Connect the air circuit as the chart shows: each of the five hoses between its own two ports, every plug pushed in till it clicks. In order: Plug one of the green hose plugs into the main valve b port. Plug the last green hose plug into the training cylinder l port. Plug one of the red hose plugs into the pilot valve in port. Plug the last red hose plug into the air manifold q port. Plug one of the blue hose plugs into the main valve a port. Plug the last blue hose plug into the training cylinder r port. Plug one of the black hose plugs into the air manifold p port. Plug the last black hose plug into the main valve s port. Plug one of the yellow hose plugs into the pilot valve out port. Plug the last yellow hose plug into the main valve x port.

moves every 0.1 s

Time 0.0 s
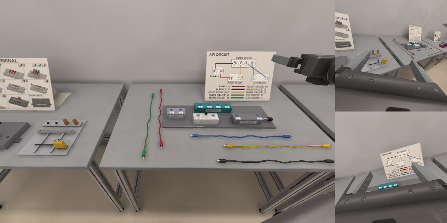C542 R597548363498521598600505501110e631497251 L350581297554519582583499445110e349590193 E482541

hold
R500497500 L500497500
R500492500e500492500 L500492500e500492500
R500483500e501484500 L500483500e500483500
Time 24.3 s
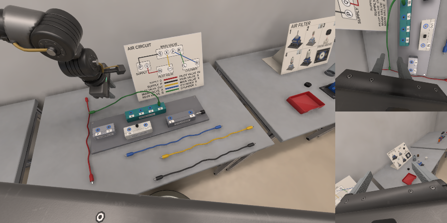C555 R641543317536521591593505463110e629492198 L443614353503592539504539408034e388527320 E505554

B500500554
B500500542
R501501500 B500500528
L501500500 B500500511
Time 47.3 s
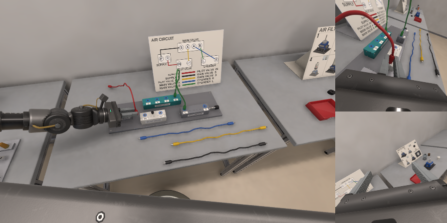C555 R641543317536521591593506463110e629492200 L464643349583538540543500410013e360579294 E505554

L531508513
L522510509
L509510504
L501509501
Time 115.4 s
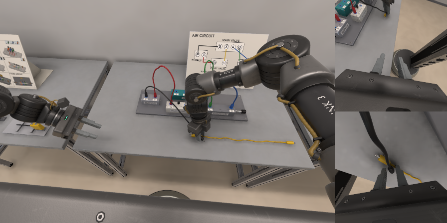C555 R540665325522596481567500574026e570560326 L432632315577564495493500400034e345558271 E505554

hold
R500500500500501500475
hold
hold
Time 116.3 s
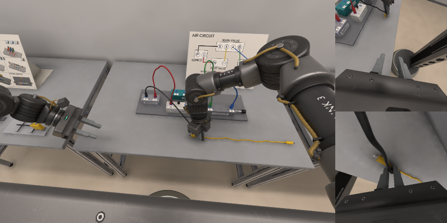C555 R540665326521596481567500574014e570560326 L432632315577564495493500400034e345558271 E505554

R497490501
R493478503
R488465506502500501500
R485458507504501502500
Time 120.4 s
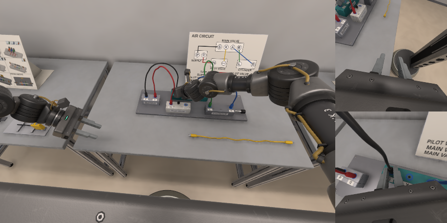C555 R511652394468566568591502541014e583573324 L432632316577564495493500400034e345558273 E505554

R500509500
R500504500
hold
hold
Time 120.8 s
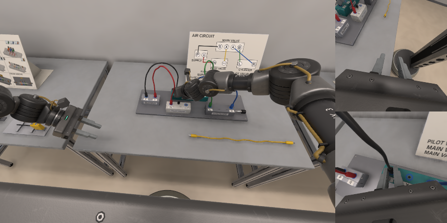C555 R512652393468568566591502542014e583572323 L432632316577564495493500400034e346558272 E505554

hold
hold
hold
R500501500
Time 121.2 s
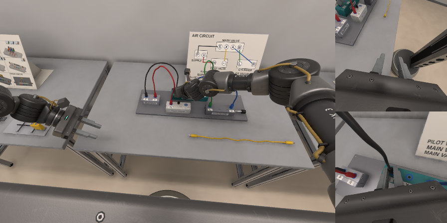C555 R511652394468568567591501542014e583573323 L432632316577564495493500400034e345558272 E505554

R500499500
R500498500
hold
hold
R500499500500500500512
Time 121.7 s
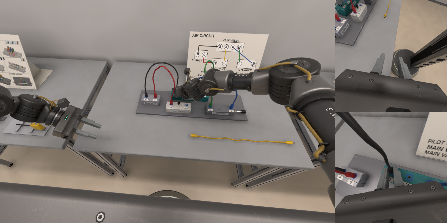C555 R511652393468569566591502542014e583572323 L432632315577564495493500400034e345558271 E505554

R500500500500500501521
hold
hold
R500501499
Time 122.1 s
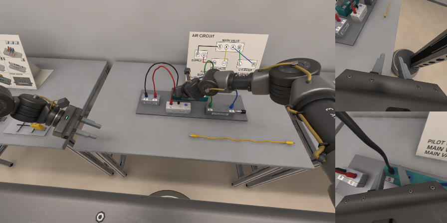C555 R511652393468568566591502542035e583572323 L432632315577564495493500400034e345558271 E505554

R501500498
R504493491e508490500
R508483484
R511470479
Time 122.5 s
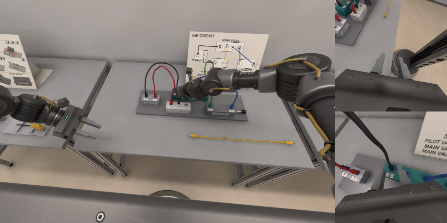C555 R513649390468568566591502542035e587569322 L432632315577564495493500400034e346558271 E505554

R511461477
R510463477497503503500
R509473478493506506500
R508487478487512511500
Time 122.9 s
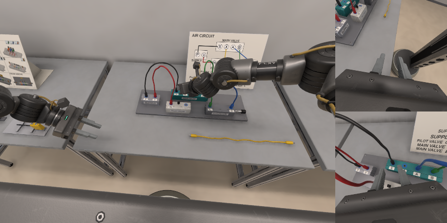C555 R517635380467570564593510537035e596560321 L432632316577564495493500400034e345558272 E505554

R507500476482517516500
R508506472477523520500e513506494
R509506470475525521500e515503494
R509503468475527520500e514502494
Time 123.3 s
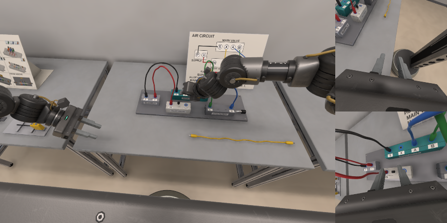C555 R521637369465579551591541499035e601561319 L432632315577564495493500400034e345558271 E505554

R510502467474528518500
R510500467474528516500
R511500466474529515500
R510502466474529513500
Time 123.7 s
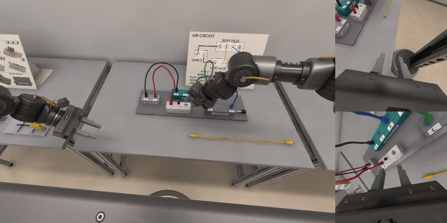C555 R525637355464586536570550450035e607562316 L432632315577564495493500400034e346558271 E505554

R511503465474530512500
R512506465474530511500
R512510465474531509500
R512514466474530508500e511508492
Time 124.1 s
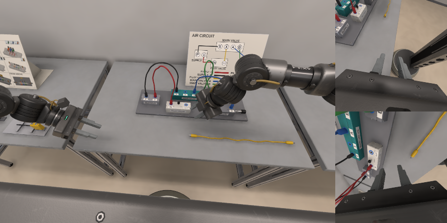C555 R530640342463591519534533412035e613565313 L432632315577564495493500400034e345558272 E505554

R512517468476529506500
R511519472479525504500
R509519476482521502500
R507517481486516502500
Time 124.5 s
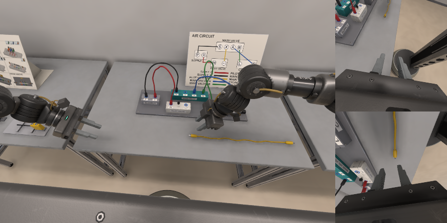C555 R534647331463592506501507400035e616570310 L432632315577564495493500400034e345558272 E505554

R506514486490512501500
R503509492494507500500
R501503497
hold
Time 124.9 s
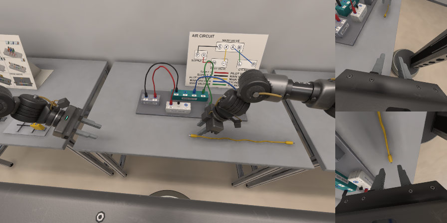C555 R535650328462593503492500400035e618573308 L432632315577564495493500400034e345558272 E505554

hold
hold
hold
R498512500
R495525501500501500500
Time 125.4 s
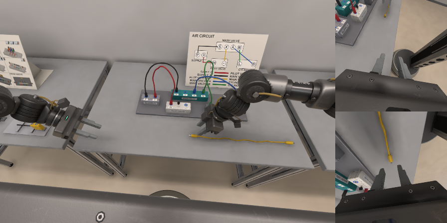C555 R535651328463593503492500400035e617574308 L432632315577564495493500400034e345558272 E505554

R493534501500502500500
R493534502
R494529500501501500500
R496521500
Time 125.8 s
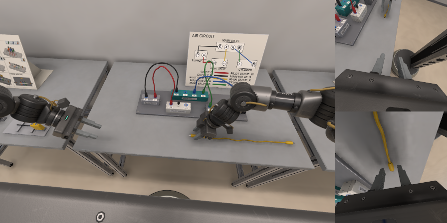C555 R532665329463593503491500400035e614583308 L432632315577564495493500400034e346558271 E505554

R499511500
hold
R500500500
R500499500500500500465
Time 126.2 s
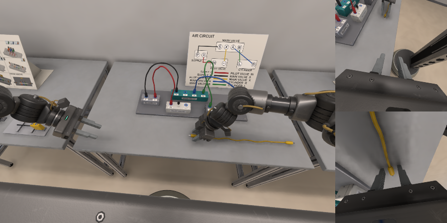C555 R531667329463593504490501400035e613585307 L432632315577564495493500400034e345558272 E505554

hold
R500500500
hold
hold
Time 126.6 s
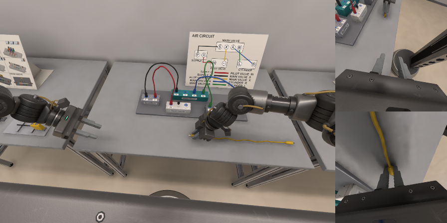C555 R531667329463593504490501400014e613585307 L432632315577564495493500400034e346558272 E505554

hold
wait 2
R500489500
R499477501e503483505
R498464502503496501500e505475506
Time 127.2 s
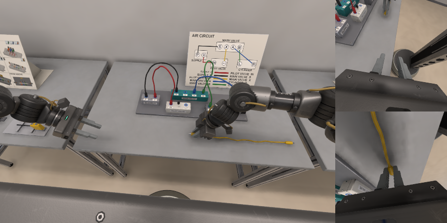C555 R531663329462593504490501400014e613582308 L432632315577564495493500400034e345558271 E505554

R498460502508490501500e509474503
R499462501515482502500e514478497
R498469501521475502500
R498474501526472502500
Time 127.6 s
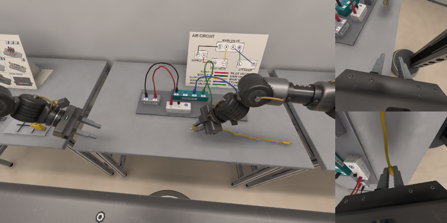C555 R531647330458589515517524404014e618573308 L432632315577564495493500400034e346558272 E505554

R498477502528471501500
R498479503528471499500
R497479504529472497500
R496480505530473496500
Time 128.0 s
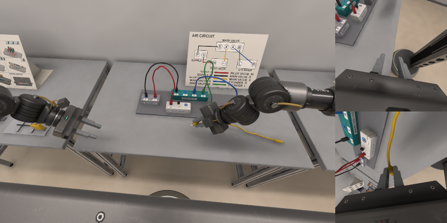C555 R529639331450581530551556434014e625573303 L432632315577564495493500400034e345558272 E505554

R495481507530474495500
R494484510531475493500
R492487513532476491500e506511492
R490493516532477490500e504516492
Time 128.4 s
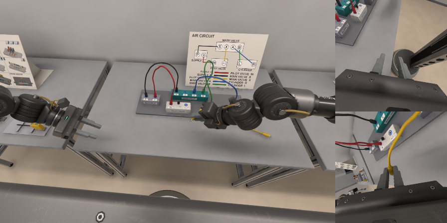C555 R527633335446572543570567477014e628576299 L432632315577564495493500400034e345558272 E505554

R490498519532478489500
R493500521533479488500
R497501522534480486500
R504501522534482485500
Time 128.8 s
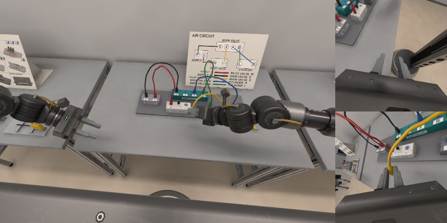C555 R524633342442559556580553527014e629585294 L432632315577564495493500400034e346558271 E505554

R509501521534484485500
R516501520532486485500
R520503518530488485500e511514477
R522510516524491487500
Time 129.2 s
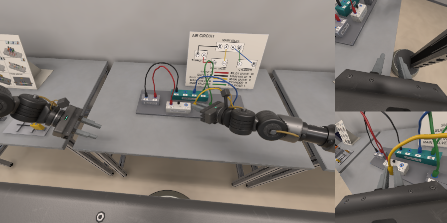C555 R530634351440543568578512561014e633594285 L432632315577564495493500400034e345558272 E505554

R521517514517494491500
R514520509509497495500
R508520505
R503513502
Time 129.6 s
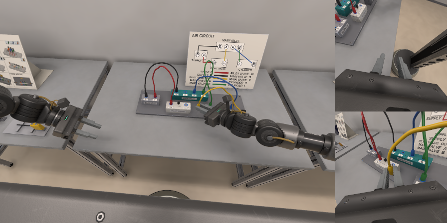C555 R535641355440539570576500565014e634598281 L432632315577564495493500400034e345558271 E505554

hold
hold
hold
hold
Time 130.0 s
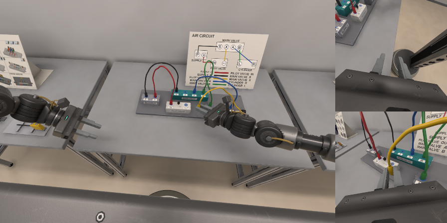C555 R536642355440539570576500565014e634598280 L432632315577564495493500400034e345558272 E505554

hold
hold
hold
hold
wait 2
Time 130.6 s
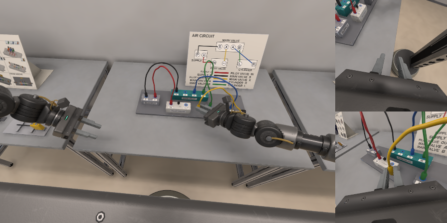C555 R536642355440539570576500565014e634598280 L432632315577564495493500400034e345558272 E505554

hold
hold
hold
hold
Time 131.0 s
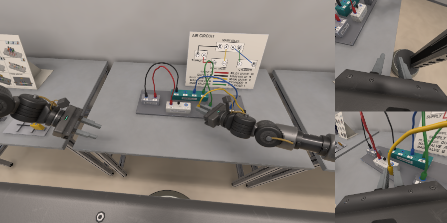C555 R536642355440539570576500565014e634598280 L432632315577564495493500400034e345558272 E505554

hold
hold
hold
hold
hold
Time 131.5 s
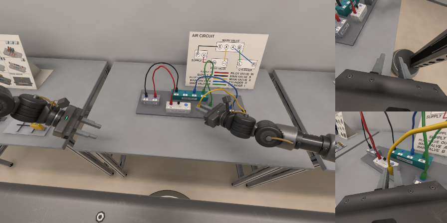C555 R536642355440539570576500565014e634598280 L432632315577564495493500400034e345558272 E505554

hold
R493501508
R486503516
R482503520500500501500
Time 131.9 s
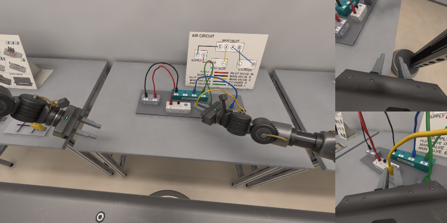C555 R532643359440539570576500565014e631599283 L432632316577564495493500400034e345558272 E505554

R482504521
R479506524
R478508525501500500500
R485509517
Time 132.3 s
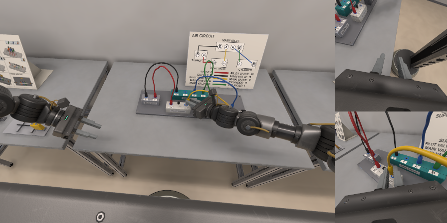C555 R524645368440538570576500565014e622602290 L432632315577564495493500400034e345558272 E505554

R494509507
R500509500
R501508499
R501508499
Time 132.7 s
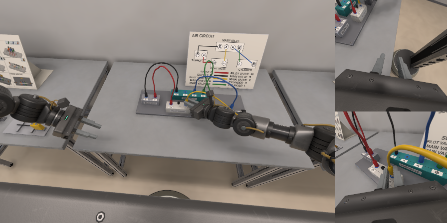C555 R523649369440538570576500565014e619605291 L432632316577564495493500400034e345558272 E505554

R500509500
R499511500
R500513500
R500514500
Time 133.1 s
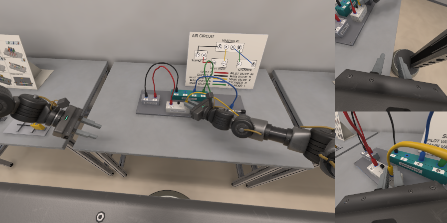C555 R523651370440536571576500565014e618606291 L432632316577564495493500400034e345558272 E505554

R500516500
hold
hold
R500506500
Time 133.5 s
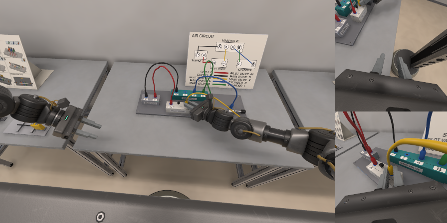C555 R523652370440536571576500565014e618608290 L432632316577564495493500400034e345558272 E505554

R500502500
R500501500
hold
hold
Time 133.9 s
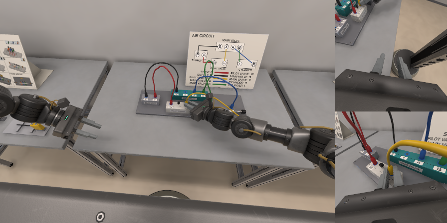C555 R523652369440537571576500565014e618607290 L432632315577564495493500400034e345558271 E505554

hold
hold
R500499500
R500498500
hold
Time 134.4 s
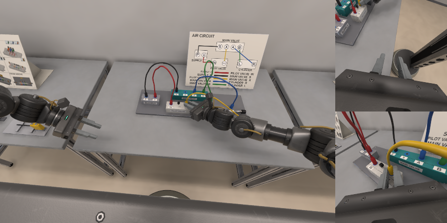C555 R523652369440538570576500565014e618606290 L432632315577564495493500400034e345558271 E505554

hold
R500499500500500500512
R500500500500500500521
hold
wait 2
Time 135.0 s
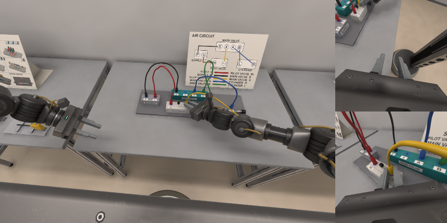C555 R523652369440538570576500565014e618606291 L432632315577564495493500400034e345558272 E505554

hold
hold
hold
hold
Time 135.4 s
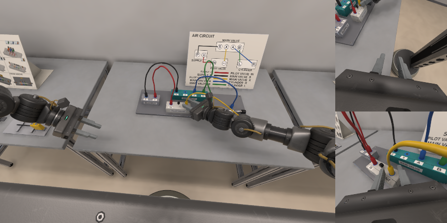C555 R523652369440538570576500565035e618606290 L432632315577564495493500400034e346558272 E505554

R501499499
R504494494
R509488490
R513480485e519486493
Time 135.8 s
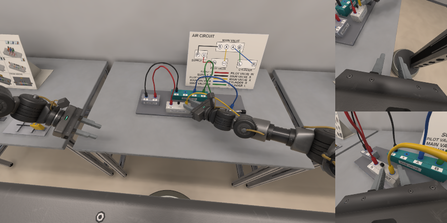C555 R525650367440538570576500565035e621605289 L432632315577564495493500400034e346558271 E505554

R515473483e523481492
R513468485
R510469488
R507471492
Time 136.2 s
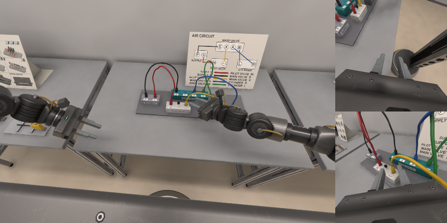C555 R530638361440538570576500565035e629598286 L432632315577564495493500400034e345558272 E505554

R505477494
R503487496
R501495498
hold
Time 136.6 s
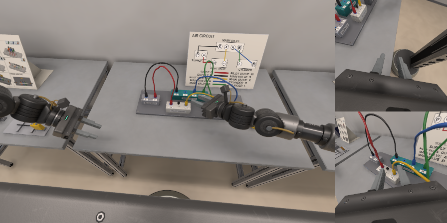C555 R531632359440538570576500565035e632594286 L432632315577564495493500400034e345558272 E505554

hold
hold
R499508499499497495500
R499516497498493489500
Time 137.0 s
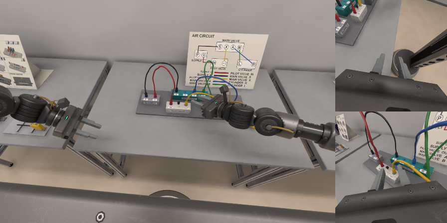C555 R531634359440541568574498567035e632594286 L432632315577564495493500400034e345558272 E505554

R500520495496489483500
R505519492494487478500
R514511490492485473500
R525503488490483470500e494445529
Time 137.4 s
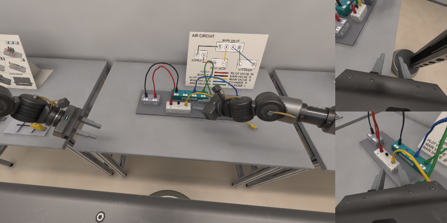C555 R534640356445565553557483580035e630584293 L432632315577564495493500400034e345558271 E505554

R537493488488484468500
R547488489488485468500
R554484489487487469500
R558484490487489470500
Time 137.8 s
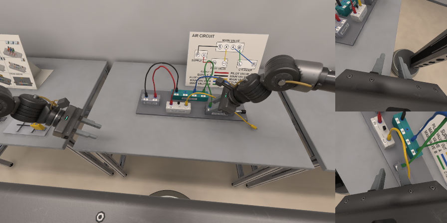C555 R551636352466587534533477591035e628561302 L432632315577564495493500400034e346558272 E505554

R562487491487491472500
R564492491487493473500e489464508
R566500492486494473500e483464511
R565507493487495474500e480467512
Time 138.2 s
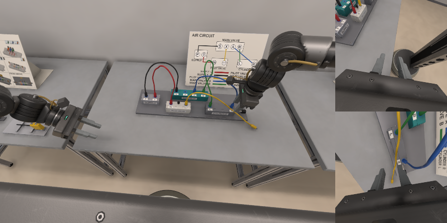C555 R575633348498599516516484597035e624546305 L432631315577564495493500400034e345558271 E505554

R561515494488497476500e480482513
R556523494489499479500e482499513
R546526494491499483500
R536527495493500486500
